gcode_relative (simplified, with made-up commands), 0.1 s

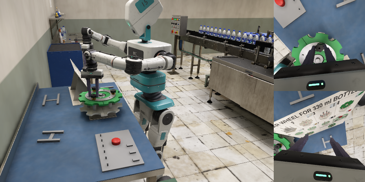R 360 -379 258, 0 0 -100, -64 -77 0, 98. L 483 52 171, 0 0 -100, 80 -60 0, 37. Base. Camera 897 1263 699, -48 -79 -37, -86 52 1

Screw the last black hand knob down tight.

T2 G91 G1 X0.0 Y0.0 Z0.0 A0.0 B0.0 C-12.6 S27.4
